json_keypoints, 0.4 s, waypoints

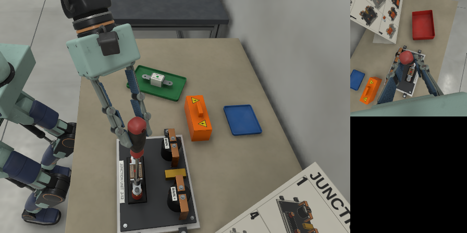R 515 -324 266, 34 -45 -83, -76 -65 4, 33. Camera 555 -620 674, 7 63 -77, 100 0 9
{"arm": {"points": [474.0, -270.6, 365.2, 534.7, -307.3, 264.9, 494.9, -341.4, 267.0]}}

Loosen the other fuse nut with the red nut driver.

{"arm": {"points": [482.4, -272.4, 356.3, 525.5, -324.7, 256.7, 508.6, -336.3, 257.5]}}
